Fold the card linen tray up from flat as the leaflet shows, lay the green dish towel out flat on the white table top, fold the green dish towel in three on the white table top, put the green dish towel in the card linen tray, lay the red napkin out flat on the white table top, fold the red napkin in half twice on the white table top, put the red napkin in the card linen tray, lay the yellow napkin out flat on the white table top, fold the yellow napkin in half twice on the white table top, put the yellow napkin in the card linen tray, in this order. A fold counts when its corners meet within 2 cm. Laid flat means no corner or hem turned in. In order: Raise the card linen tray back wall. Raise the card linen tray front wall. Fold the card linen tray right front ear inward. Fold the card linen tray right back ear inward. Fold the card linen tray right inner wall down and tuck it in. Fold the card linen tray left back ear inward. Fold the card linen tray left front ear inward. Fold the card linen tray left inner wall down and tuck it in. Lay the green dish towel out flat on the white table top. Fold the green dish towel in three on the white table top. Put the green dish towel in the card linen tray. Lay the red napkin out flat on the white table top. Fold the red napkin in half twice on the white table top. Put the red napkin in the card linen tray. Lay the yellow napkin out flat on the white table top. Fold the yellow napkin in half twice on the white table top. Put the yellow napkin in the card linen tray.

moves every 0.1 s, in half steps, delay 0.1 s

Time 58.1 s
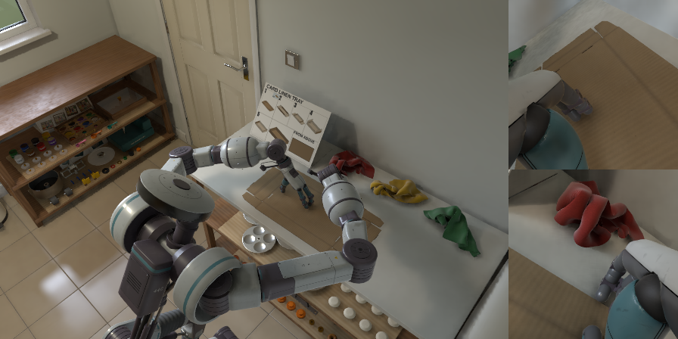C545 R572873574495600495568507573020t524530633i525587635m508554593e567805442 L525869570503600499427503568119t522514650i530371654m506370655e397832603

hold
hold
hold
hold
Lm498509502
hold
hold
hold
Ri501492498
hold
hold
hold
R500510498
Ri501492497
hold
Lm499508502
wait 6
R500508498i501491497
R500506498
R499506496
R499504496 Lm499509503
R500502498
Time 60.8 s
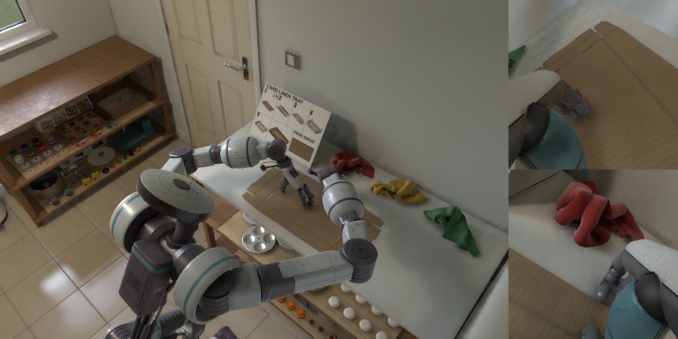C545 R572873574495600495568507573020t524530633i525587635m508554593e567805442 L525869570503600499427503568119t522515650i530371654m506370654e397832603

R500500498
Ri501490496
R499500496
hold
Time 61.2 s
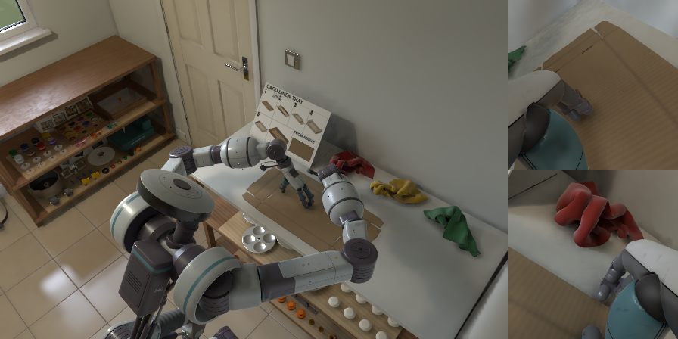C545 R572872573495600494568508573020t524530633i525587636m508554593e567805442 L525869570503600499427503568119t522515650i530371654m506370654e397832603

R500500498
R500500498i502489495 Lm498509503
R498498498
hold
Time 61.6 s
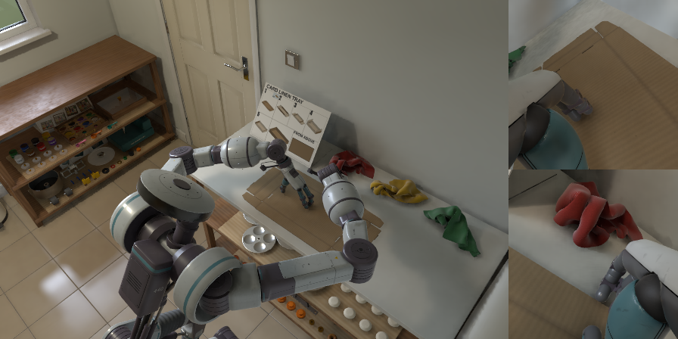C545 R572872573495600494568508573020t524530633i525587636m508554593e567805442 L525869570503600499427503569119t523515650i530371654m507370654e397832603

Ri502488495
Lm497509503
Lt501494501m497509502
Ri502488494
Ri502487494
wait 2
Ri502487494
hold
Ri502486493 Lm497509502
hold
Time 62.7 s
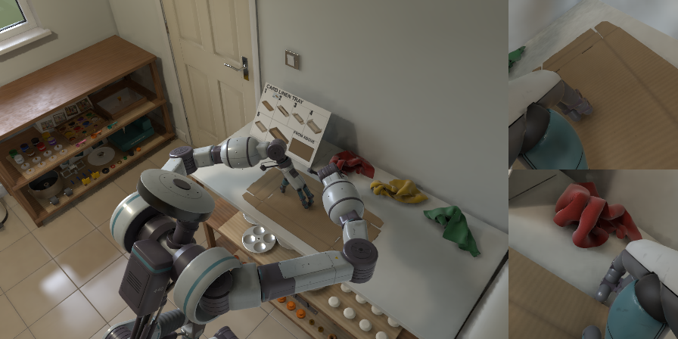C545 R572871573495600494568508573020t524530633i525587636m508554593e567805442 L525869570503600499427503569119t522515650i530371654m506370654e397832603

hold
R498502498
hold
Lm496509503
Lt500494502
hold
Ri502486493
hold
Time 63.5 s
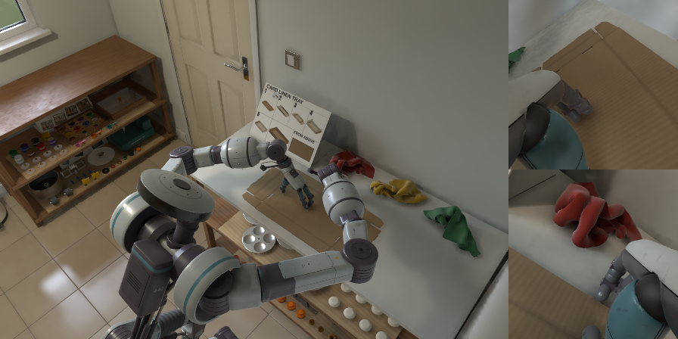C545 R572871573495600494568508573020t524530633i525587635m508554593e567805442 L525869570503600498428504569119t522515650i530371654m506371655e397832603

Lt501493501m497507502
Ri502486494
Lm497507502
Ri502485494
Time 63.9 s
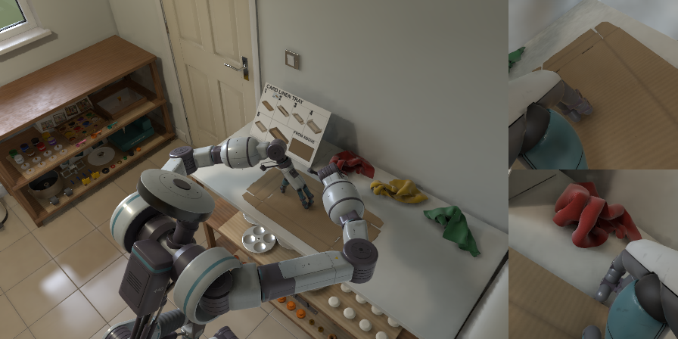C545 R572871573495600494568508573020t524530633i525587635m508554593e567805442 L525869570503600499428503569119t522515650i530371654m506370654e397832603

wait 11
R495502497
R493500497
R493500497
R493500497
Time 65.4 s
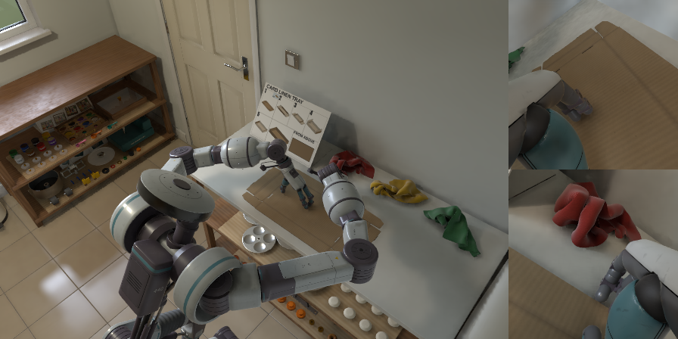C545 R572871573495600494568508573020t524530633i525586635m508554593e567804441 L525869570503600499428503569119t522515650i530371654m506370654e397832603

R493500497 Lm496508503
R493498497
hold
R491500497i503485492 Lt500494501m495508502
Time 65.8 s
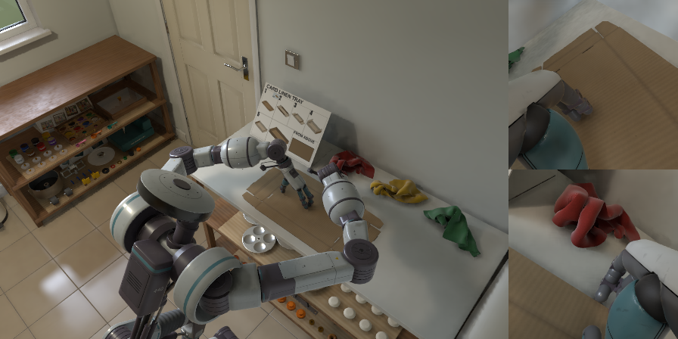C545 R571870572495600494568508573017t524530633i526581633m508554593e567804441 L525869570503600498428503569119t522514650i530371654m506369655e397832603

R500502500i499505502
R502504502i498512505
R500506498i498512506
R495506495
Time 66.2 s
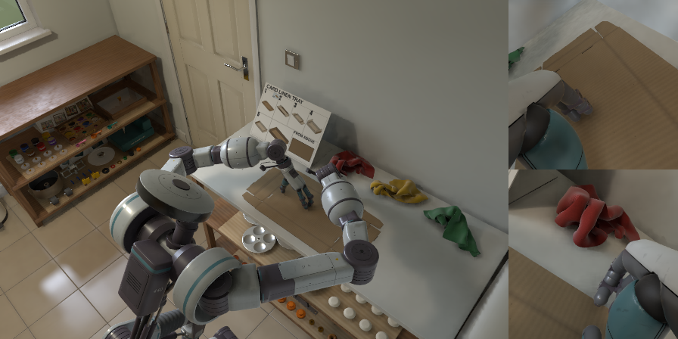C545 R570869571495600495568507573017t525530633i526581633m508554593e568804440 L525869570503600499428503569119t521514650i530371654m505369654e397832603

R495506493
R497508494
R497510494
R497510496
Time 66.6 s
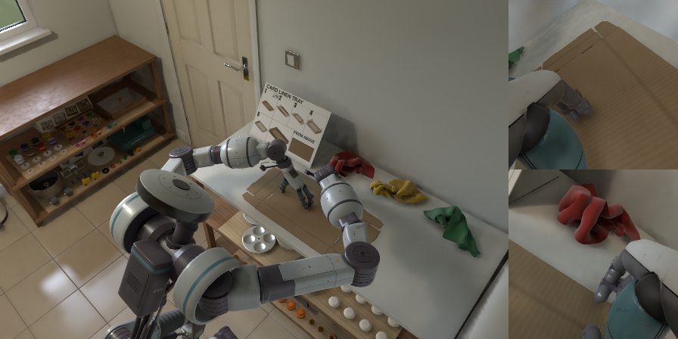C545 R568869569495600495568507573019t524530633i526585635m508554593e568804438 L525869570503600499428503569119t521514650i530371654m505369654e397832603

Lm497509502
hold
Lt502495501
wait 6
Lm497509503
hold
hold
hold
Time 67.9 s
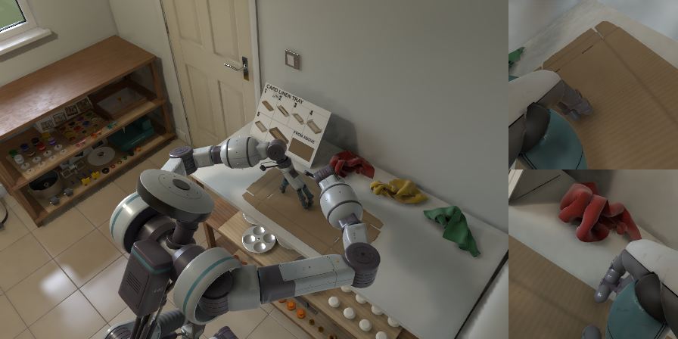C545 R567869568495600495568507573019t524530633i526585635m508554593e568804438 L525869570503600499428503569119t522515650i530371654m506370655e397832603

hold
hold
hold
hold
hold
hold
hold
Lt502494502
hold
hold
hold
Lm496508502
Lt503494501
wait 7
Lm497508502
hold
hold
hold
hold
hold
hold
Lm496509502
Lt503495502
hold
Lt504494501
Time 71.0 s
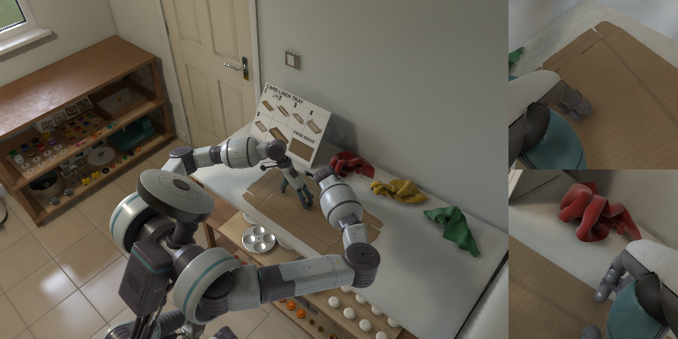C545 R567869568495600495568507573019t524530633i526585635m508554593e568804438 L525869570503600499428503569119t522515650i530371654m506370654e397832603

hold
Lm497507502
hold
hold
